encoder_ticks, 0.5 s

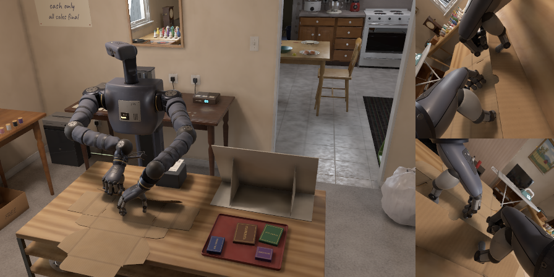R joints 80 -7 -90 69 31 -80 85, 628 131 38, 22 -1 -98, 97 -7 22, 9, tips 18 18 106, 20 42 63, 6 44 74, -10 41 66, -21 39 59. L joints 78 30 -74 43 110 -75 -72, 670 225 17, 2 0 -100, -20 98 0, 66, tips 13 -6 124, 20 -90 125, 4 -83 125, -12 -86 122, -27 -88 109. Torso joints 650. Base. Camera 1844 808 945, -88 -20 -43, -21 98 -3
2963,1973,1028,2828,2405,1133,3010,9,18,18,106,20,42,63,6,44,74,-10,41,66,-21,39,59,2935,2394,1211,2543,3304,1192,1232,66,13,-6,124,20,-90,125,4,-83,125,-12,-86,122,-27,-88,109,650,0,0,2048

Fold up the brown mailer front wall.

2944,1963,1051,2748,2454,1171,2944,9,16,19,106,20,42,63,6,44,74,-10,40,66,-21,39,60,2921,2393,1206,2538,3299,1197,1226,50,15,-11,124,21,-86,126,4,-85,125,-12,-86,122,-27,-89,110,648,0,0,2048
